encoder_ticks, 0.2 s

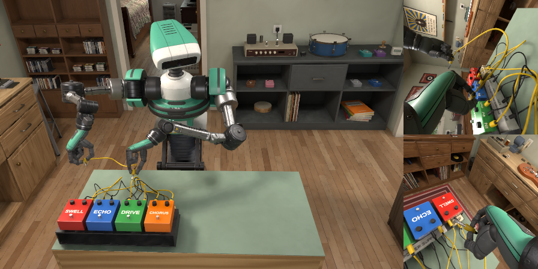R joints 115 62 -95 100 76 -93 103, 545 -309 232, 9 31 -95, 46 -86 -24, 2, tips 18 34 106, 18 58 107, 6 45 62, -10 43 56, -22 42 51. L joints 66 15 -58 102 44 -60 -25, 528 -130 179, 62 -11 -78, -4 99 -17, 2, tips 15 -35 124, 16 -58 125, 7 -45 63, -10 -43 56, -22 -42 51. Torso joints 263. Base. Camera 1559 212 992, -85 -5 -53, -4 100 -3
3356,2751,969,3184,2908,988,3224,2,18,34,106,18,58,107,6,45,62,-10,43,56,-22,42,51,2799,2224,1384,3206,2554,1368,1763,2,15,-35,124,16,-58,125,7,-45,63,-10,-43,56,-22,-42,51,263,0,0,2048

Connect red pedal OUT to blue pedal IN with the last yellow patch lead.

3333,2696,952,3058,2920,928,3219,0,18,41,103,20,51,104,6,45,62,-10,43,56,-22,42,51,2766,2169,1349,3122,2519,1451,1743,0,16,-48,120,18,-45,121,7,-45,63,-10,-43,56,-22,-42,51,263,0,0,2048
